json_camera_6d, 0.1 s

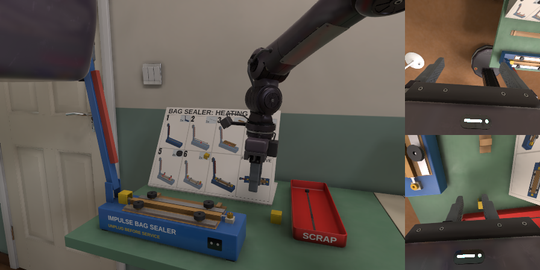R 130 120 635, -5 98 20, 35 -17 92, 36. L -387 -207 779, 0 98 18, 94 6 -33, 110. Base. Camera 341, 0 -98 -18
{"right": {"position": [0.130, 0.120, 0.635], "rotation": [-0.934, -0.119, 0.337, 0.353, -0.173, 0.919], "gripper": 0.036}, "left": {"position": [-0.387, -0.207, 0.779], "rotation": [0.339, -0.172, 0.925, 0.941, 0.061, -0.333], "gripper": 0.110}, "base": [0.000, 0.000, 0.000]}

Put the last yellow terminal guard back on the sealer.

{"right": {"position": [0.166, 0.135, 0.640], "rotation": [-0.935, -0.078, 0.345, 0.353, -0.173, 0.919], "gripper": 0.036}, "left": {"position": [-0.387, -0.207, 0.778], "rotation": [0.339, -0.173, 0.925, 0.941, 0.061, -0.333], "gripper": 0.110}, "base": [0.000, 0.000, 0.000]}
